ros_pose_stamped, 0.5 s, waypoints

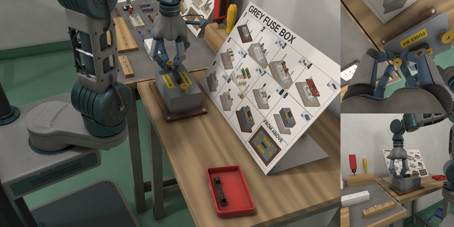R 449 18 104, 0 0 -100, -100 -8 0, 30, tips 0 -24 157, 25 0 157, 0 25 157, -24 0 157. Base. Camera 29 -737 633, 37 66 -65, 87 -49 0
pose: {position: {x: 0.4487, y: 0.0182, z: 0.1042}, orientation: {x: 0.736, y: -0.677, z: 0.001, w: 0.001}}
gripper: {position: 0.0300}
thumb: {thumb_x: 0.0000, thumb_y: -0.0244, thumb_z: 0.1570}
index: {index_x: 0.0247, index_y: 0.0000, index_z: 0.1574}
middle: {middle_x: 0.0000, middle_y: 0.0245, middle_z: 0.1571}
ring: {ring_x: -0.0243, ring_y: 0.0000, ring_z: 0.1571}
base: {forward: 0.0000, left: 0.0000, turn_left: 0.000}

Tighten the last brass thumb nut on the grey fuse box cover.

pose: {position: {x: 0.4487, y: 0.0182, z: 0.1021}, orientation: {x: 0.776, y: -0.631, z: 0.001, w: 0.001}}
gripper: {position: 0.0290}
thumb: {thumb_x: 0.0000, thumb_y: -0.0225, thumb_z: 0.1570}
index: {index_x: 0.0222, index_y: 0.0000, index_z: 0.1574}
middle: {middle_x: 0.0000, middle_y: 0.0226, middle_z: 0.1572}
ring: {ring_x: -0.0224, ring_y: 0.0000, ring_z: 0.1570}
